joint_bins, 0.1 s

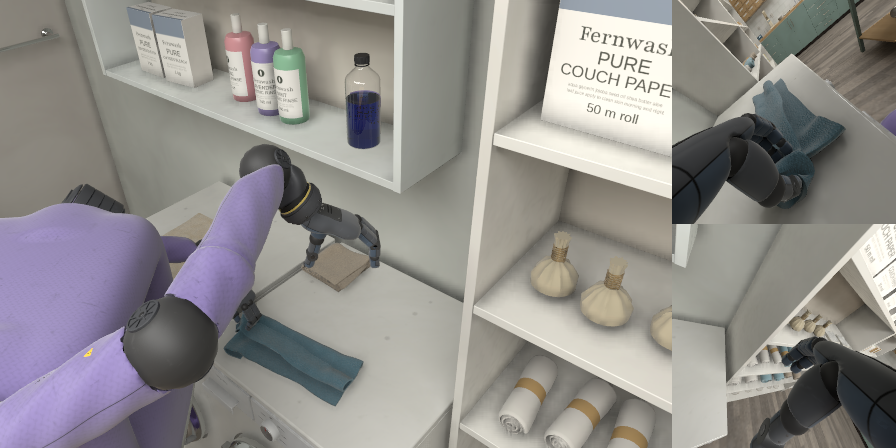R joints 119 -1 -91 76 -99 87 -103, 490 73 510, 0 0 -100, 100 0 0, 83, tips 17 -11 104, 26 92 107, 7 92 107. L joints -42 39 23 107 77 -48 -55, 233 441 39, 1 -1 -100, -84 55 -1, 27, tips 17 -21 105, 26 -64 106, 7 -64 106. Torso joints 498. Camera 478 -628 1062, 1 82 -57, 100 -4 -5

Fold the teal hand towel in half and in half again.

128 128 128 128 128 128 128 255 128 128 128 128 128 128 128 128 128 127 127 132 138 117 127 149 82 128 128 128 128 128 128 128 128 128 128
